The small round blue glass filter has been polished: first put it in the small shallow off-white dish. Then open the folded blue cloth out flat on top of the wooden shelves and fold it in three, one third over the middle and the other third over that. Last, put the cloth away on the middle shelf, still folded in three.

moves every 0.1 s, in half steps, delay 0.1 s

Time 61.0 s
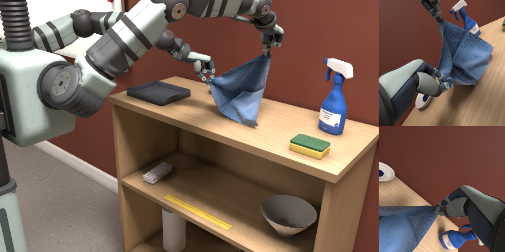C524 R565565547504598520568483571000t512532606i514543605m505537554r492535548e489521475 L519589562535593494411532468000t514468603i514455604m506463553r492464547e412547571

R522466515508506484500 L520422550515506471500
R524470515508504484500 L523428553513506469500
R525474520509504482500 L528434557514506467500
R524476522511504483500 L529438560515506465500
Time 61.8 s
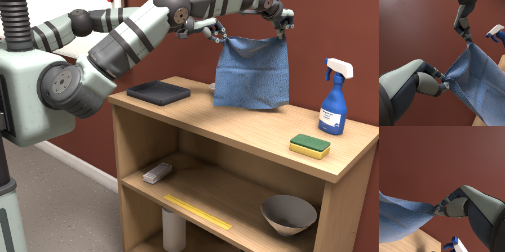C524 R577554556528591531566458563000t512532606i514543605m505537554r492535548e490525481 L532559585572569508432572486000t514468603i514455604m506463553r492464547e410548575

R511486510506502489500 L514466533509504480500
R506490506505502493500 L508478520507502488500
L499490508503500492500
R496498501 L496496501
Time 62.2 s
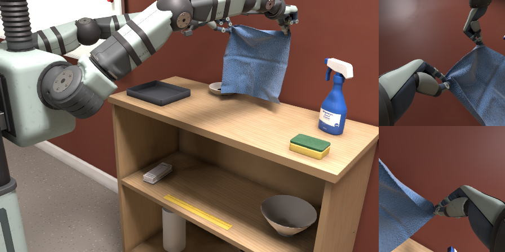C524 R581551559535587535563450560000t512532606i514543605m505537554r492535548e491528483 L537552593581558510443582493000t514467603i514455604m506463553r492464547e416554569

hold
hold
R496498499 L492498497
hold
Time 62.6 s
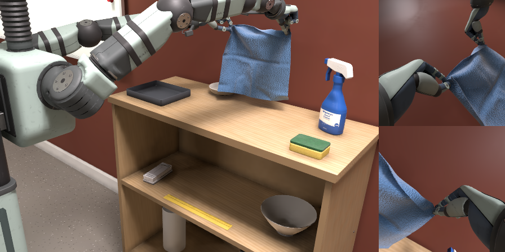C524 R581551559536587535563450560000t512532606i514543605m505537554r492535548e491528483 L538552593582556510444583494000t514467603i514455604m506463553r492464547e416555569

hold
hold
hold
hold
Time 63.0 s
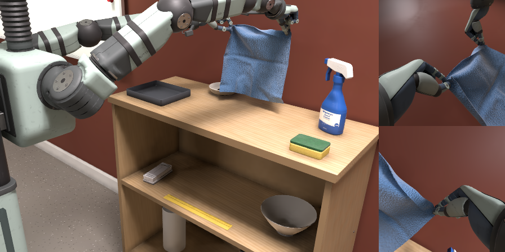C524 R582551559536587535563450560000t512532606i514543605m505537554r492535548e491528483 L538552593582556510444583493000t514467603i514455604m506463553r492464547e416555569

hold
hold
hold
hold
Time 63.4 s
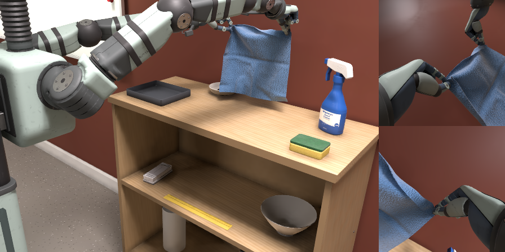C524 R582551559536587535563450560000t512532606i514543605m505537554r492535548e491528483 L537552593582556510444583493000t514467603i514455604m506463553r492464547e416555569

hold
hold
hold
hold
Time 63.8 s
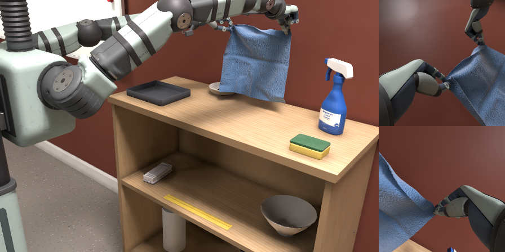C524 R582551559536587535563450560000t512532606i514543605m505537554r492535548e491528483 L537552593582556510444583493000t514467603i514455604m506463553r492464547e416555569

hold
hold
hold
hold
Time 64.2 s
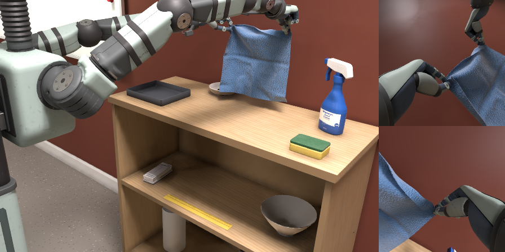C524 R582551559536587535563450560000t512532606i514543605m505537554r492535548e491528483 L537552593582556510444583493000t514467603i514455604m506463553r492464547e416555569

hold
hold
R493500502501500498500 L491500501
R491504507501500496500 L488504504
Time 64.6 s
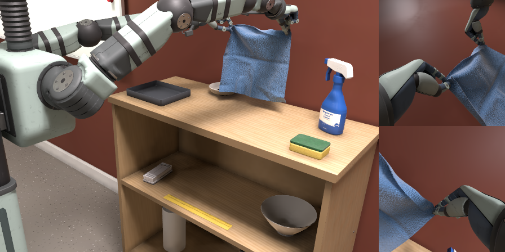C524 R582551559536587535563450560000t512532606i514543605m505537554r492535548e491528483 L538552593582556510444583493000t514467603i514455604m506463553r492464547e416555569

R488508515504500495500 L483508511
R485514518505500493500 L480512514499498497500
R478524513504498495500 L472520507500500500500
R473532503 L464526493499504502500
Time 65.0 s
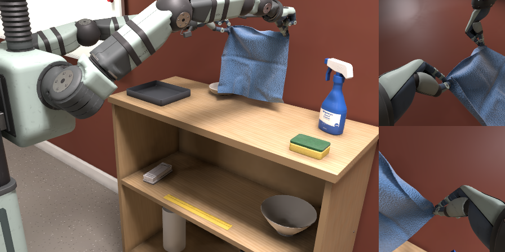C524 R580553561538585537561447558000t512532606i514543605m505537554r492535548e491527483 L536553595582556511445583493000t514467603i514455604m506463553r492464547e414555572

R470542489500500500500 L459532479499510508500e460502547
R468550478495500502500 L457542467500516513500e462502541
R468558471491498507500 L460552464500522517500e470502530
R469560468490496511500 L465558466501524522500e481504518
